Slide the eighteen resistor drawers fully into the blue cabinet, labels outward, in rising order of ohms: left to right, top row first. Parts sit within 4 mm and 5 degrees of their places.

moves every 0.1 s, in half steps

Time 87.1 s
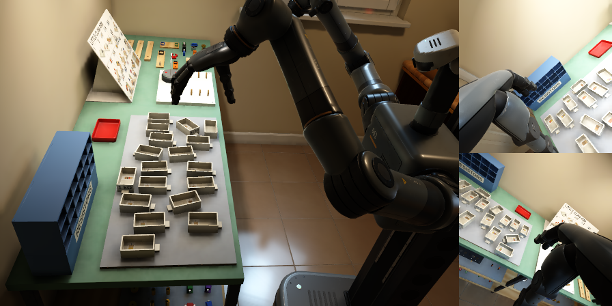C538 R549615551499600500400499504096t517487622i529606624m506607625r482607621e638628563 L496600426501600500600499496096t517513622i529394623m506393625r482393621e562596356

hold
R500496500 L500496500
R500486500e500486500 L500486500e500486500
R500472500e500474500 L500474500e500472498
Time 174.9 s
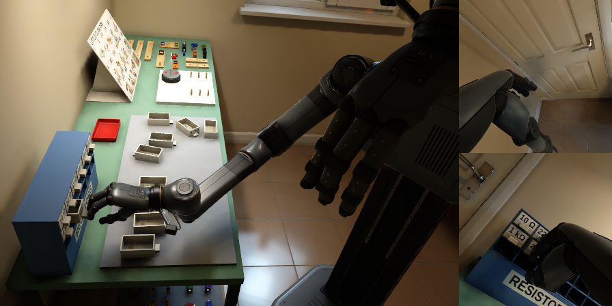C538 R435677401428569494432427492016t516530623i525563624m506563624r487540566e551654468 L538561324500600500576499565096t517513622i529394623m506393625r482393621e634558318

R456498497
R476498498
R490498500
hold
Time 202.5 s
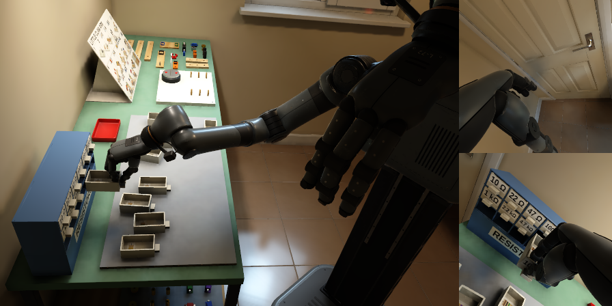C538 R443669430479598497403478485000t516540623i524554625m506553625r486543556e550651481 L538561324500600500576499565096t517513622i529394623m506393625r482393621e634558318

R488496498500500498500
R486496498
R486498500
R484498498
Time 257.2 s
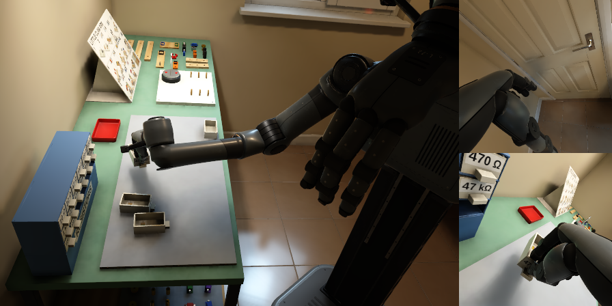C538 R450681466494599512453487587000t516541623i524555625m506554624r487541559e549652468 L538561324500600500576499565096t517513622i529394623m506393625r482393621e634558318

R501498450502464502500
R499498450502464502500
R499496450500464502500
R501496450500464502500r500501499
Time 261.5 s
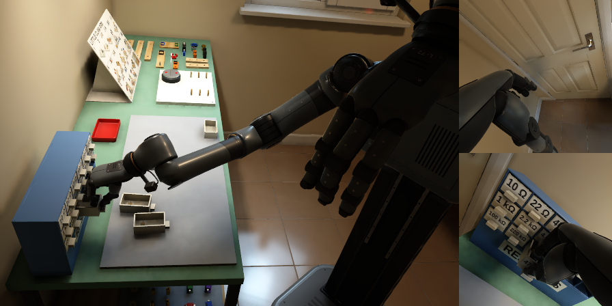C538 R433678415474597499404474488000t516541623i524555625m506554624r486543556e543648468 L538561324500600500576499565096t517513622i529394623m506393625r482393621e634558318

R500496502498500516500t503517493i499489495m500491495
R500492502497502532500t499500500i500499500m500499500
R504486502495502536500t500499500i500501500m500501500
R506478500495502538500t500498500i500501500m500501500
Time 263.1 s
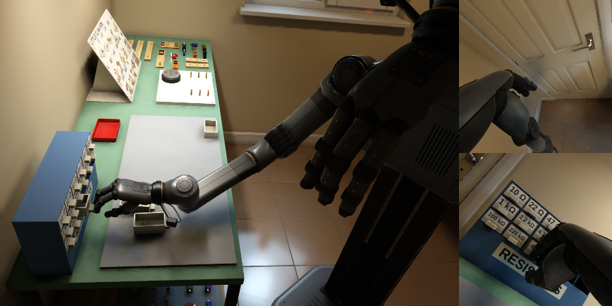C538 R434686415428569494432428492016t516530624i525563625m506563624r487541566e557658472 L538561324500600500576499565096t517513622i529394623m506393625r482393621e634558318

R456496497
R474498498
R490498500
hold
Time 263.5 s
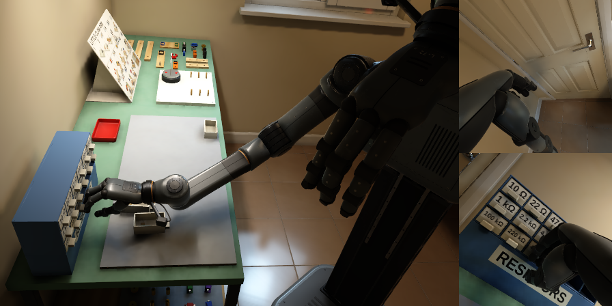C538 R429686414428569494431428492015t516531624i525562624m506561624r487541566e552655469 L539561324500600500576500565096t517513622i529394623m506393625r482393621e634558318

Rm500502501
hold
R502502502t500498500i500504501m500505502
R518502502500502498500m500506502
R538500503498506494500i500504501m500506501
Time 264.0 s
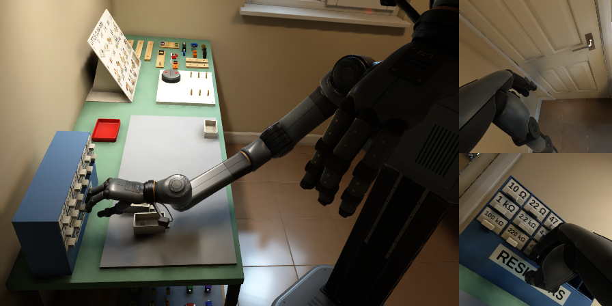C538 R431686414428569494431428493019t516529624i525565625m506565625r487541566e553656469 L538561324500600500576499565096t517513622i529394623m506393625r482393621e634558318

R544498507496514486500i500501500m500501500
R542496511496520478500m500499499e544524475
R540498515496522474500i500499499m500498499e538518475
R540500521494522472500e534516479
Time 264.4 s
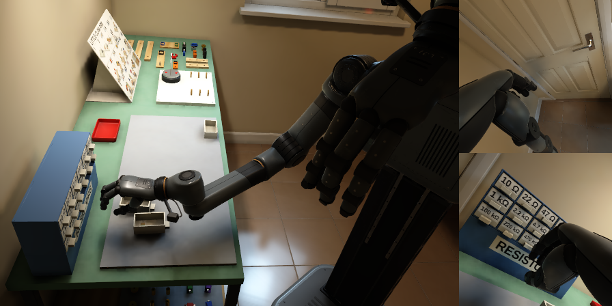C538 R441686417440580500420440507020t516529624i525565625m506566625r487541566e563661466 L538561324500600500576499565096t517513622i529394623m506393625r482393621e634558318

R540502529491516468500
R539502537489510466500
R537500539489500468500
R537500541489492468500
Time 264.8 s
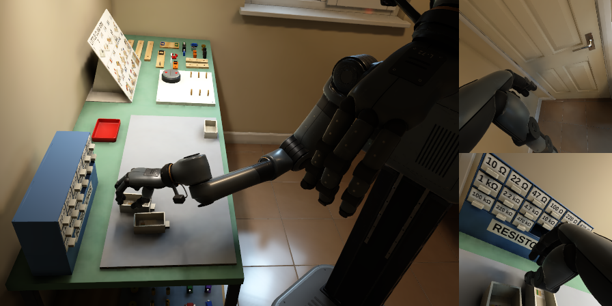C538 R450686425460592496409461514020t516529624i525565624m506565624r487541566e569663466 L538561324500600500576499565096t517513622i529394623m506393625r482393621e634558318

R533502539489484470500
R531506533492480472500
R529510532494476472500
R524512528494476476500
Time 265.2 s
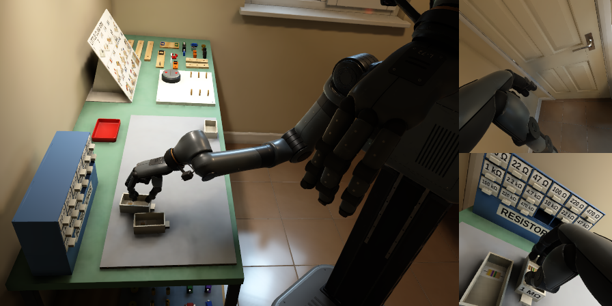C538 R457688432479597487402479503020t516529624i525565624m506565624r487541566e570663475 L538561324500600500576499565096t517513622i529394623m506393625r482393621e634558318

R522512526496482482500
R522514522498488488500
R514508512
R504502506500498498500
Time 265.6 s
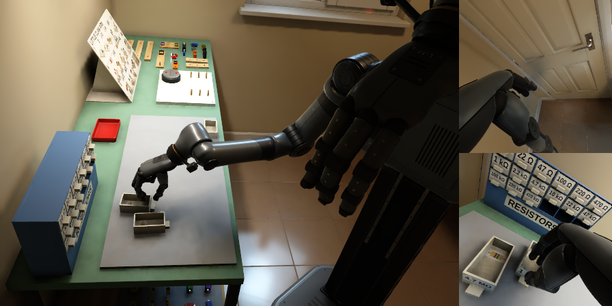C538 R461690436489598483401488494020t516529624i525565624m506565624r487541566e571662481 L538561324500600500576499565096t517513622i529394623m506393625r482393621e634558318

hold
hold
hold
hold
R500516500t500505500i500496500m500495500
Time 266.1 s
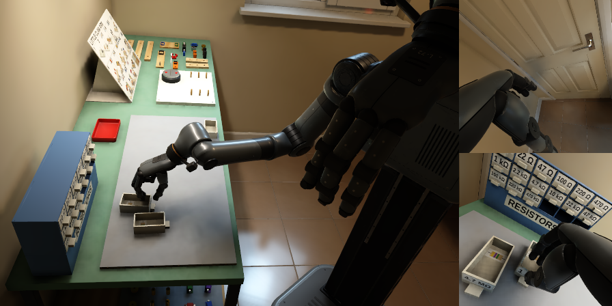C538 R461690436490598483401489494020t516529624i525565624m506565624r487541566e571662481 L538561324500600500576499565096t517513622i529394623m506393625r482393621e634558318

R500532500
R500534500t500505500
R500524500t500505500i500496500m500495500
R500512500t500505500i500496500m500495500
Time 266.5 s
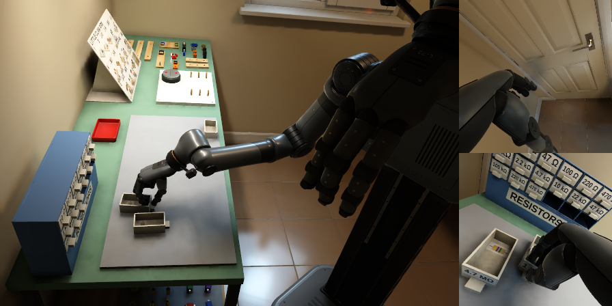C538 R461696436490598483401489494011t516533624i525561624m506561624r487541566e572663480 L538561324500600500576499565096t517513622i529394623m506393625r482393621e634558318

R502504500t500505500i500496500m500495500
Rt500505500i500496500m500495500
R500496498t500505500i500496500m500495500
R494478496t500501500i500496500m500498500
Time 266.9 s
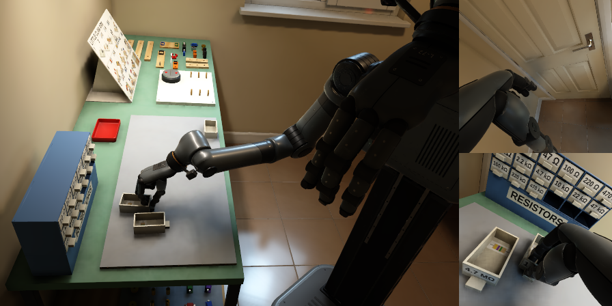C538 R461697436490598483401489494001t516538624i524557625m506555625r487541566e572663480 L538561324500600500576499565096t517513622i529394623m506393625r482393621e634558318

R488456494t501503499i500499500
R478434488500498504500t502516494i500494497m500493496r500500499e470488503
R468424485498498508500t504530486i499487494m500487492r500500497e460484501
R450436477498496510500t506537480i499482491m500482489
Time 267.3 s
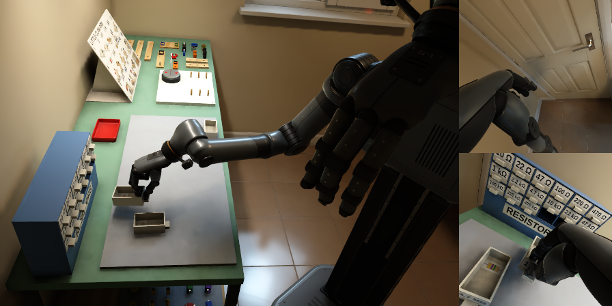C538 R456684434487598483401486493000t516541623i524556624m506554625r487541565e566660480 L538561324500600500576499565096t517513622i529394623m506393625r482393621e634558318

R438458473496494512500r500500497
R442480479498496510500r500500497
R456492489t506534482
R476498496r500500497
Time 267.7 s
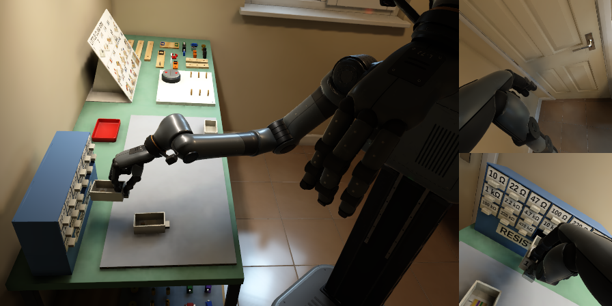C538 R444679429482597481402480491000t516541623i524556624m506554624r487541562e557657476 L538561324500600500576499565096t517513622i529394623m506393625r482393621e634558318

R494498500498500502500
Rr500500497
hold
hold
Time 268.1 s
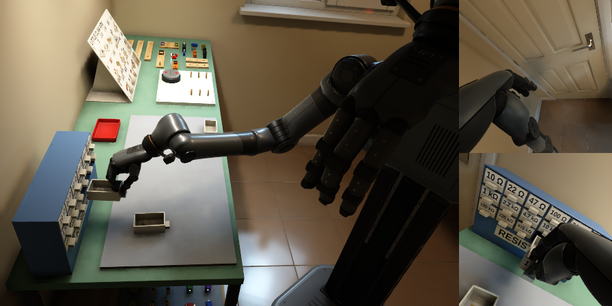C538 R443678430481596480403479491000t516542623i524556624m506554624r487541559e556656476 L538561324500600500576499565096t517513622i529394623m506393625r482393621e634558318

Rr500501498
R500502500
hold
hold
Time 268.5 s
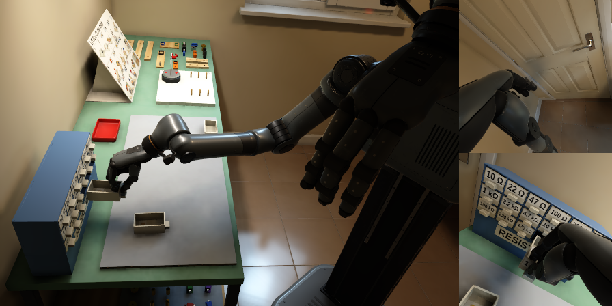C538 R443679430481596480403479491000t516542623i524556624m506554624r487542557e557656476 L538561324500600500576499565096t517513622i529394623m506393625r482393621e634558318

R500500498
hold
hold
R504496500502494502500
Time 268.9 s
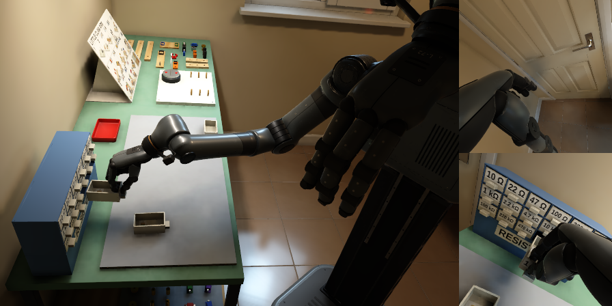C538 R443679429481596480403479490000t516542623i524556624m506554624r487542557e556656476 L538561324500600500576499565096t517513622i529394623m506393625r482393621e634558318

R504494502504488502500
R496494502504490502500
R488496500
R486500498
